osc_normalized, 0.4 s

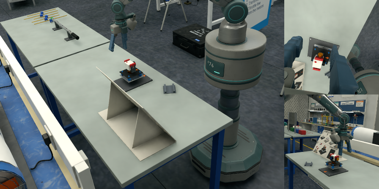R 535 -383 182, 0 1 -100, -100 0 0, 77. Base. Camera 1262 1043 915, -41 -72 -56, -83 55 -9

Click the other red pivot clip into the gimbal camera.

[-0.057, -0.322, 0.047, -0.006, 0.000, 0.001, -1.00, 0.000, 0.000, 0.000]
